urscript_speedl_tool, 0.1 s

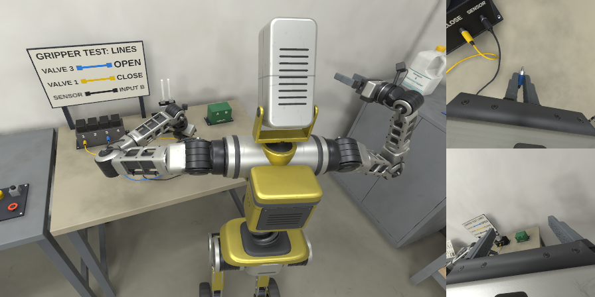R 462 409 837, -56 7 83, 82 24 53, 110. L -108 788 897, 16 92 35, 91 0 -41, 12. Base. Camera 860, 5 68 73, 100 -7 0

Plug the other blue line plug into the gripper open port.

speedl(in_tool([0.000, 0.000, 0.000, 0.00, 0.00, 0.00]), a=5) # right
rq_move(0) # right
speedl(in_tool([0.005, -0.191, -0.002, 0.50, 0.00, -1.24]), a=5) # left
rq_move(254) # left
set_base([0.000, 0.000, 0.00])
